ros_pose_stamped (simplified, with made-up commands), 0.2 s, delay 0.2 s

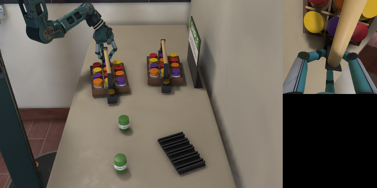R 388 121 899, 1 0 -100, -86 52 0, 19, tips 0 -20 152, 13 8 152, -15 9 152. Base. Camera -4 -1166 1632, 34 74 -59, 91 -42 -1
pose: {position: {x: 0.3876, y: 0.1206, z: 0.8990}, orientation: {x: -0.491, y: 0.871, z: 0.000, w: 0.003}}
gripper: {position: 0.0189}
thumb: {thumb_x: 0.0000, thumb_y: -0.0204, thumb_z: 0.1517}
index: {index_x: 0.0132, index_y: 0.0076, index_z: 0.1517}
middle: {middle_x: -0.0152, middle_y: 0.0088, middle_z: 0.1519}
base: {forward: 0.0000, left: 0.0000, turn_left: 0.000}

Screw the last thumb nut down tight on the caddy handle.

pose: {position: {x: 0.3890, y: 0.1217, z: 0.8998}, orientation: {x: -0.326, y: 0.945, z: 0.002, w: 0.000}}
gripper: {position: 0.0218}
thumb: {thumb_x: 0.0000, thumb_y: 0.0095, thumb_z: 0.1339}
index: {index_x: -0.0213, index_y: -0.0121, index_z: 0.1219}
middle: {middle_x: 0.0205, middle_y: -0.0120, middle_z: 0.1221}
base: {forward: 0.0001, left: 0.0000, turn_left: 0.000}
